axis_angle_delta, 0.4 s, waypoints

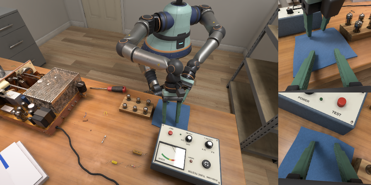R 605 -412 29, 45 -22 -87, -44 -90 0, 45. L 531 -334 24, 47 -78 -41, -86 -51 0, 45. Camera 838 -695 574, -60 32 -74, 46 89 1

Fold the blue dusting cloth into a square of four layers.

right position: 0.0 0.0 -1.0; rotation: -0.44 -0.90 0.03 0.4
left position: 0.0 0.0 -0.8; rotation: -0.37 -0.91 -0.18 0.1
